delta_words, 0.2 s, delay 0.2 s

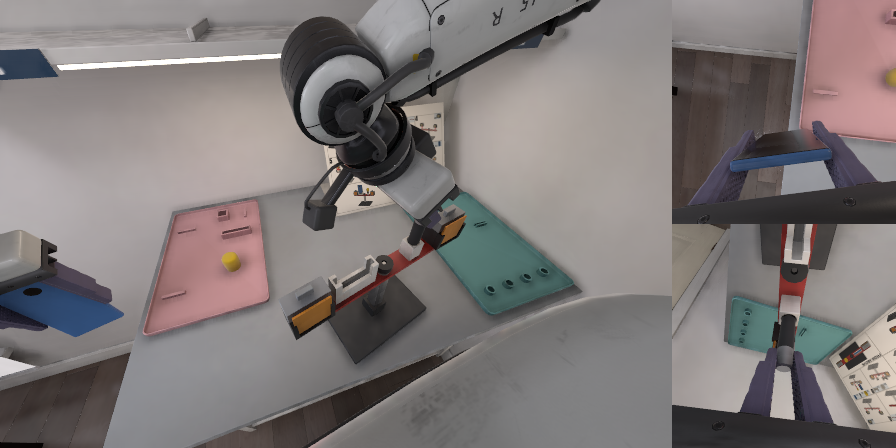R 140 239 261, 56 76 33, -50 -1 87, 18. L -426 351 160, -13 97 20, 84 0 54, 71. Base. Head -25 45. Camera 1362, 0 71 71, 100 0 0

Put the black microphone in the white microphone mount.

R left 2 close 18 L up 1 close 10 B500500500
